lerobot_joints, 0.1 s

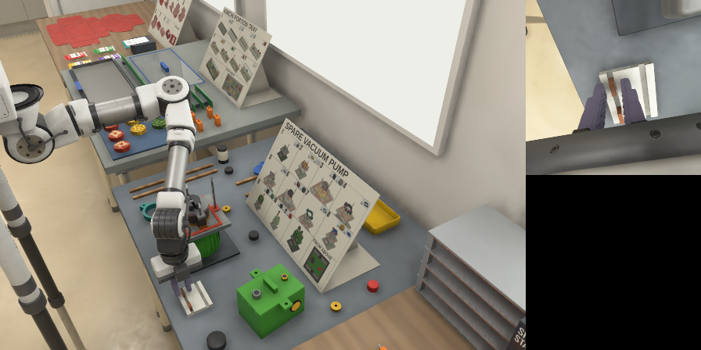R joints -1 95 114 122 99 68 -31, 460 -325 29, 0 0 -100, 100 -1 0, 20. Torso joints 681. Base. Camera 300 -1105 953, 37 71 -60, 88 -48 -3
{"j1.pos": -1.0, "j2.pos": 94.6, "j3.pos": 113.8, "j4.pos": 121.5, "j5.pos": 98.9, "j6.pos": 67.7, "j7.pos": -30.9, "grip.pos": 18, "t1.pos": 680.9, "forward.pos": 0.0, "left.pos": 0.0, "turn_left.pos": 0.0}

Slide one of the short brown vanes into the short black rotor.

{"j1.pos": -1.0, "j2.pos": 94.6, "j3.pos": 113.8, "j4.pos": 121.6, "j5.pos": 98.9, "j6.pos": 67.7, "j7.pos": -31.0, "grip.pos": 0, "t1.pos": 680.9, "forward.pos": 0.1, "left.pos": -0.1, "turn_left.pos": 0.0}
